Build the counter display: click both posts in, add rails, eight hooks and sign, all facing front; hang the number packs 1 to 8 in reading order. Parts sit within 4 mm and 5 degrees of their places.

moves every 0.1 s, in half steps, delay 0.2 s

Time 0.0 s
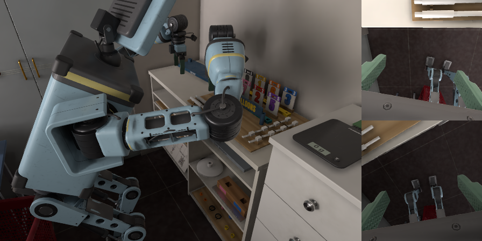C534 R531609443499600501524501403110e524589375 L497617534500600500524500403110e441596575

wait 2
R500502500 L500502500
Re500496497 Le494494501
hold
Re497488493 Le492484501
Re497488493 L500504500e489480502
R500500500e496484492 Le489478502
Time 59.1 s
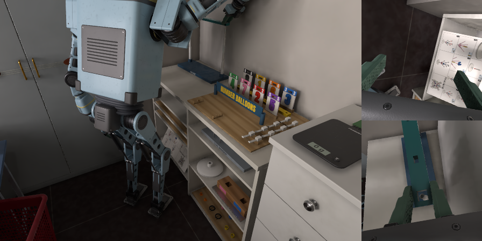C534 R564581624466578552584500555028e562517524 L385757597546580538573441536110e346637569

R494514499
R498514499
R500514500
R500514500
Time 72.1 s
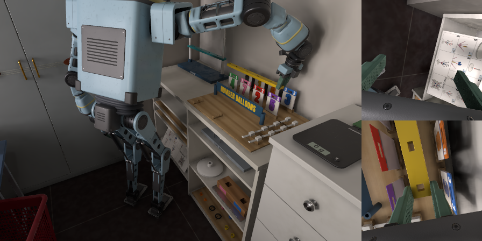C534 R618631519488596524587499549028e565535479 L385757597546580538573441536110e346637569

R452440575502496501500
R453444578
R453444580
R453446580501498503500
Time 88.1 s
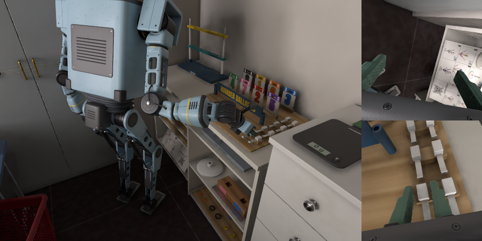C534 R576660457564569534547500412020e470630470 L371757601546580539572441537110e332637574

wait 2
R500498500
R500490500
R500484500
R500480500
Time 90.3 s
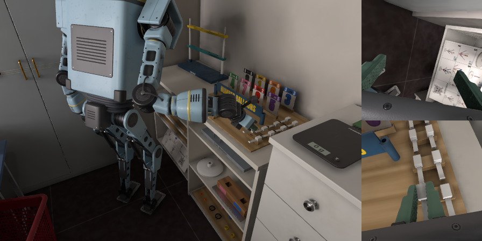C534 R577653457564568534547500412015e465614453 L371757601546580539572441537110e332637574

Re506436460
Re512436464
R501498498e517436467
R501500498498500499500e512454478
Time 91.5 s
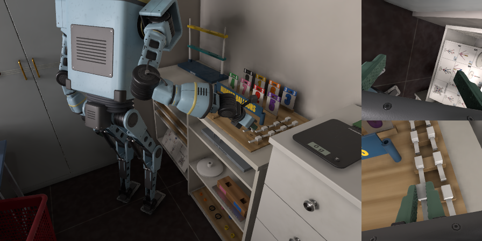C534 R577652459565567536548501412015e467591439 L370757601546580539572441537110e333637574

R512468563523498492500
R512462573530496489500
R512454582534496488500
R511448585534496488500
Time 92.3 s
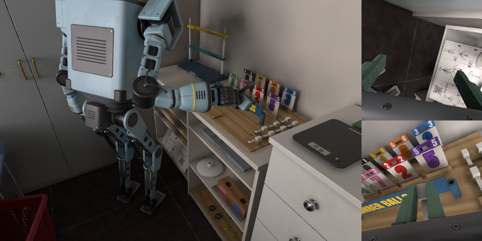C534 R581633492571534562553532422015e465606447 L371757601546580539572441537110e332637574

R496456594534510490500e491540533
R493464597532512490500
R490470601532512488500
R487474604530512487500e511528521
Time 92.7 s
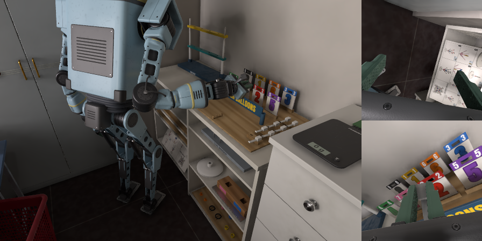C534 R580624510576514563552546428015e463613452 L370757601546580539572441537110e332637574

R485474606528512487500e529516508
R483478603526512488500e534528519
R483482603521512491500e541538531
R483488605514512493500e550542540
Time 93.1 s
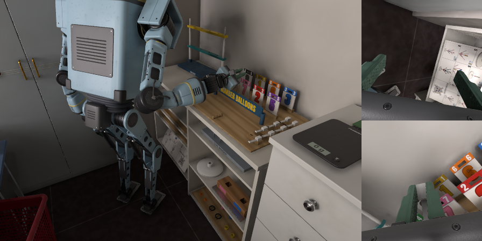C534 R576618535583491555550558436015e468621459 L371757601546580539572441537110e332637574

R483494603505512497500
R483498605499512502500
R478502606492508508500e567538559
R477506605483506510500e568534563
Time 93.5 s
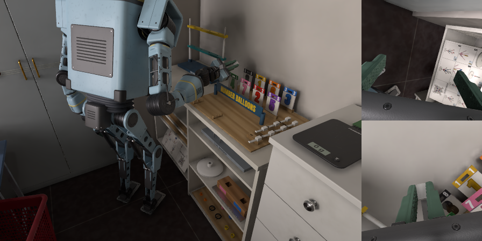C534 R573616555587485547546561435015e477628466 L371757601546580539572441537110e332637574

R473506604477502510500e565532575
R468504605474500514500e558530586
R464500604471496515500e554526595
R461498603467494514500e543522604
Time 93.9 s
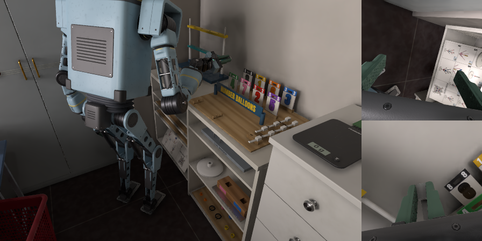C534 R567618579589498545538555425015e490637481 L371757601546580539572441537110e332637574

R455496600467494516500e532518616
R453492599468492519500e520510627
R454492597468492519500e513502632
R456494598470492521500e506492636
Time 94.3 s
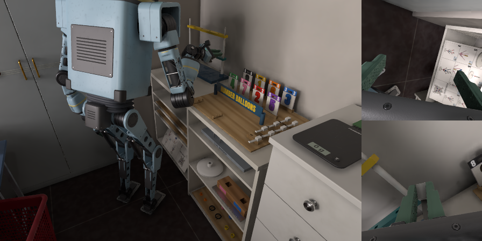C534 R557617604586523546536538415015e501642512 L370757601546580539572441537110e332637574

R457498600470490521500e501480632
R461500601470488519500e496470625
R466504599471486517500e498464611
R467508595471484517500e498460601
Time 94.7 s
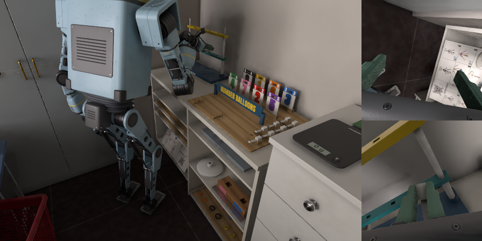C534 R549616623579543544537524410015e501640534 L370757601546580539572441537110e332637574

R469506587473482516500e498456588
R472504577476482514500e499456576
R472502567479484511500
R473502563481486509500
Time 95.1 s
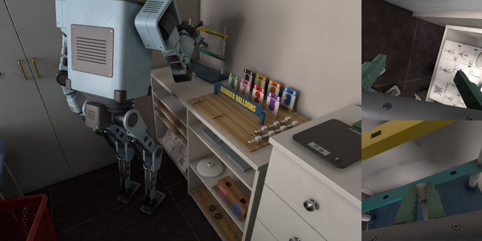C534 R542618644567562541546510412015e501631557 L370757601546580539572441537110e332637574

R469498570488490507500
R467498580495494503500
R464498590498496499500e487446557
R463498594e487436559
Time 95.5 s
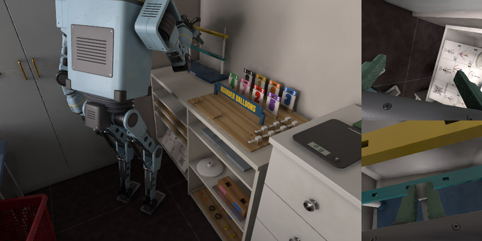C534 R535618659559571539553502415015e499621571 L371757601546580539572441537110e332637574

R467500586
R470504575
R477508558
R484510543
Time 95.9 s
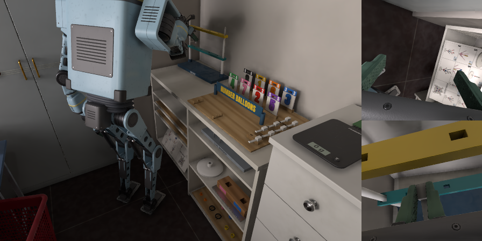C534 R527619680559571538554501416015e493605586 L370757601546580539572441537110e332637574

R490516529
R494520515
R497514505
hold
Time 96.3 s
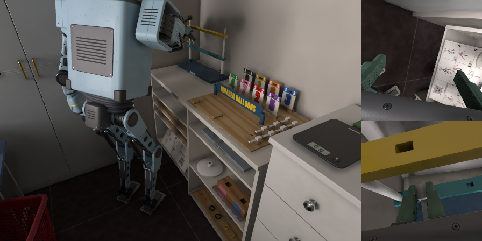C534 R525621687559571539554501416015e491599590 L370757601546580539572441537110e332637574

hold
hold
R509508498
R515514498498502499500
R515516498498502501500
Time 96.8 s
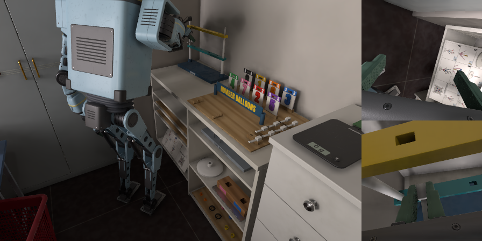C534 R524622687559571539554502416015e491599590 L371757601546580539572441537110e332637574

R511510499
hold
R501502498500502500500
hold
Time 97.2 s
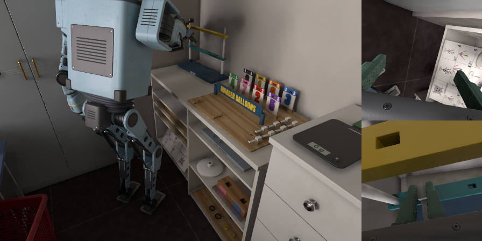C534 R527625687559572538553501415015e492599590 L371757601546580539572441537110e332637574

hold
R499504502
R499508502
R499508502
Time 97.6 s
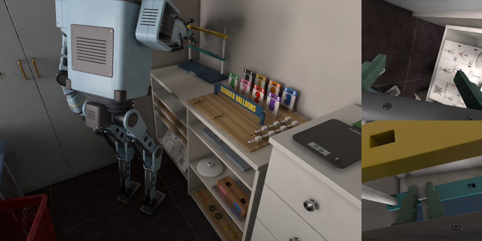C534 R528626687559572537552501415015e492598590 L370757601546580539572441537110e332637574

R498508499
hold
R499504498
R499504498
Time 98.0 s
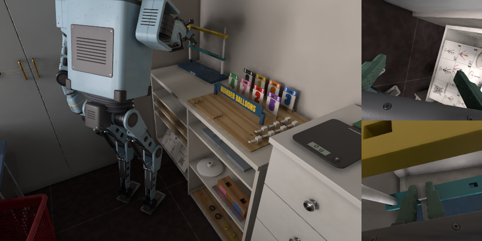C534 R527627687559572537552501415015e491599590 L371757601546580539572441537110e332637574

R498502499
R498506499
R500512500
R500516500
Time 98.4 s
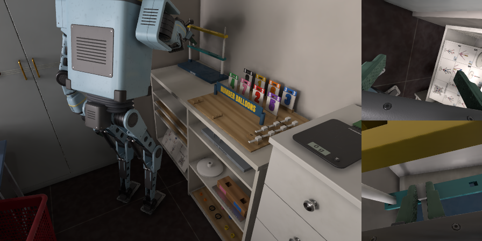C534 R527628687559571537552501415015e491599590 L371757601546580539572441537110e333637574

R499512502
R499506502
hold
hold
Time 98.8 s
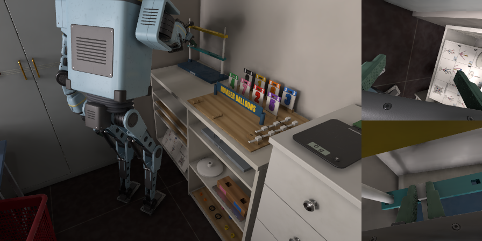C534 R527630687559572537552501415015e491599590 L371757601546580539572441537110e332637574

R500504500498498499515
hold
R502502501500500500500
hold
R497494497
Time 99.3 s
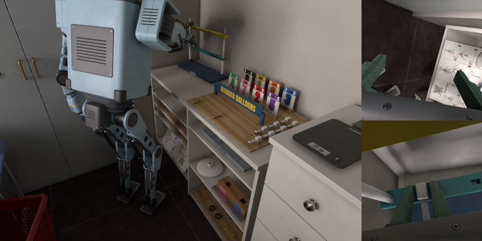C534 R527631687559572537553501415030e491599590 L370757601546580539572441537110e332637574

R488484491
R483478487
R481476485
R488482476
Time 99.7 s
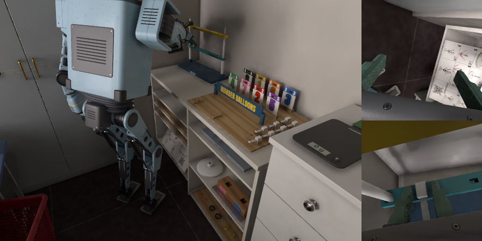C534 R526629685559571537553501415030e491602589 L371757601546580539572441537110e332637574

R501492465
R515498452
R523502438500502500500
R527504422
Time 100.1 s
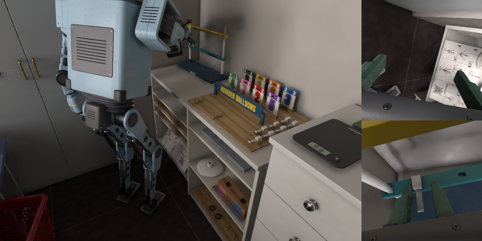C534 R524625679559571538553501415030e492610583 L370757601546580539572441537110e332637574

R532506411e529562435
R535508404e533560430
R536508400e529554427
R537508398
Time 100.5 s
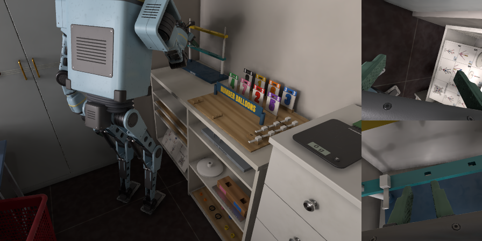C534 R529626664559571537552501415030e495620574 L370757601546580539572441537110e332637574

R539508399500502500500
R541512399
R540510401
R540510401
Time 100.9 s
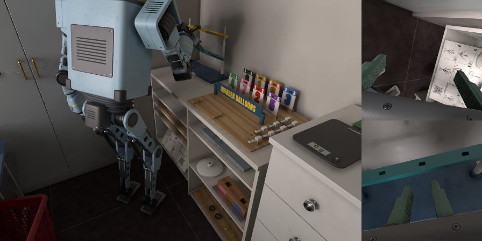C534 R537627642560571538553501415030e501631557 L370757601546580539572441537110e332637574

R541512399e525522411
R541512399
R542512401
R544514402501502498500
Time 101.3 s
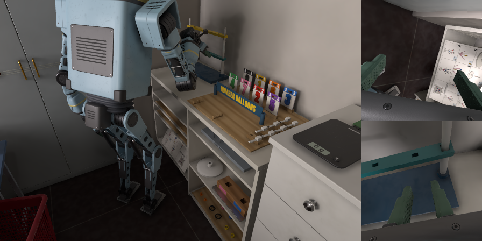C534 R546630617560571538552501415030e507638533 L371757601546580539572441537110e332637574

R544514404
R546516404
R548518405
R550520405
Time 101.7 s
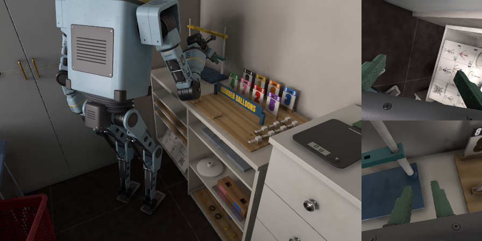C534 R556632595561570538552501415030e509639511 L371757601546580539572441537110e332637574

R548518405
R544516402
R539514399
R533512397
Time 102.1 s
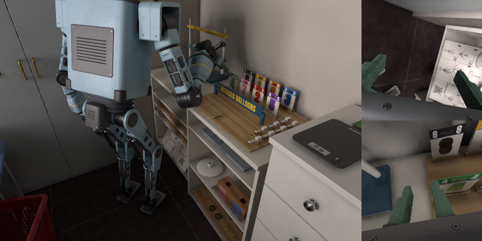C534 R565636577561570538552501415030e507637494 L371757601546580539572441537110e332637574

R529510396
R523506395
R518504393
R512502391
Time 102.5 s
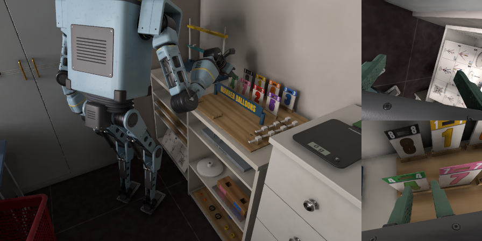C534 R572638555561570538552501415030e500630474 L370757601546580539572441537110e332637574

R507504392
R506504392501502498500
R504506391
R501508393
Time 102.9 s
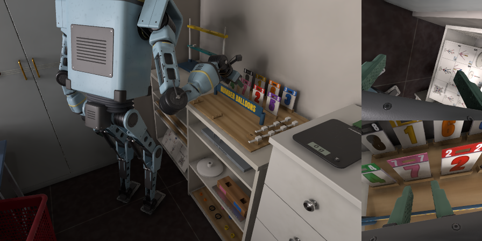C534 R575639531561570538553501415030e488620457 L370757601546580539572441537110e332637574

R499510392498502499500
R495510391
R493512391500502500500
R493512391500504500500e459446477
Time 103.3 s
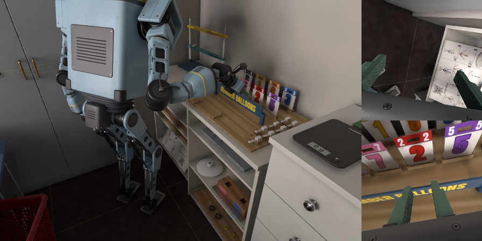C534 R576640508562569538552501414030e476607446 L370757601546580539572441537110e332637574

R493514393e456472493
R490516394498502499500e462490502
R490516394e470496505
R492518397500502500500e481494501
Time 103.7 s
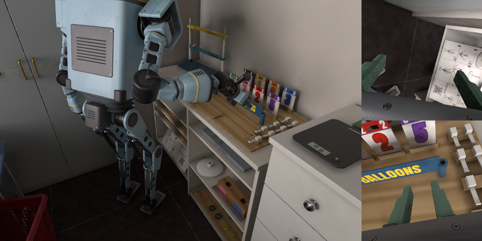C534 R574643484562569537550501413030e466596441 L371757601546580539572441537110e332637574

R493520399500504500500e493500502
R497520408
R500522421
R504522439
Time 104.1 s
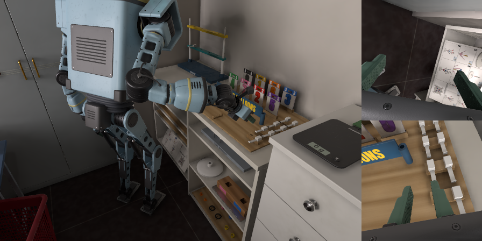C534 R573647461563569535548500412030e461595442 L371757602546580539572441537110e332637574

R509522457500502500500
R514522477
R516524496
R513518505
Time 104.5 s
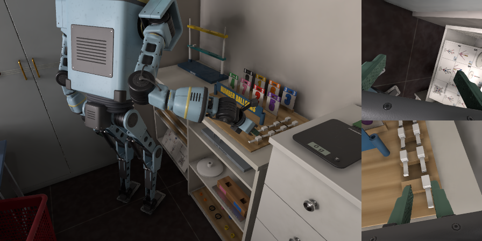C534 R575652446564568535547500412030e465599443 L371757601546580539572441537110e332637574

hold
hold
hold
R505506505498500501500
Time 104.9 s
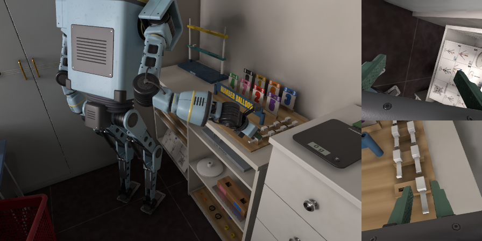C534 R577655446564568535547500412030e467601444 L371757601546580539572441537110e332637574

R510514509
R514516510499498502500
R514516510
R512514509
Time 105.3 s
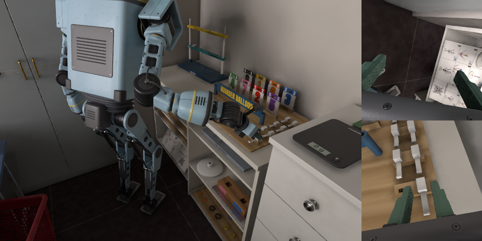C534 R578656447564569534547500412030e468601444 L370757601546580539572441537110e332637574

R509512506
R509510504
R507508504
hold
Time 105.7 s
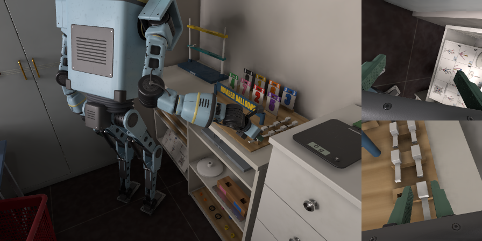C534 R580659449563569535548500412030e471603444 L371757601546580539572441537110e332637574

hold
R500500500
hold
R500500500500500500470
hold
